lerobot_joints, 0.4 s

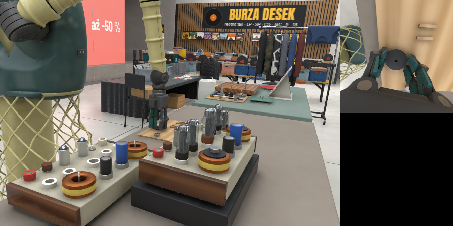R joints 126 -20 20 114 -27 -11 -13, 571 54 31, 0 0 -100, 92 -39 0, 53. Torso joints 722. Base. Camera 941 -1129 409, -25 94 -25, 96 27 4
{"j1.pos": 126.0, "j2.pos": -19.7, "j3.pos": 19.6, "j4.pos": 113.8, "j5.pos": -27.1, "j6.pos": -11.2, "j7.pos": -13.2, "grip.pos": 47, "t1.pos": 722.2, "forward.pos": 0.0, "left.pos": 0.0, "turn_left.pos": 0.0}

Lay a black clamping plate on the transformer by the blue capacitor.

{"j1.pos": 130.7, "j2.pos": -15.4, "j3.pos": 20.6, "j4.pos": 117.0, "j5.pos": -27.3, "j6.pos": -13.6, "j7.pos": -14.5, "grip.pos": 39, "t1.pos": 722.4, "forward.pos": 0.1, "left.pos": 0.1, "turn_left.pos": 0.0}
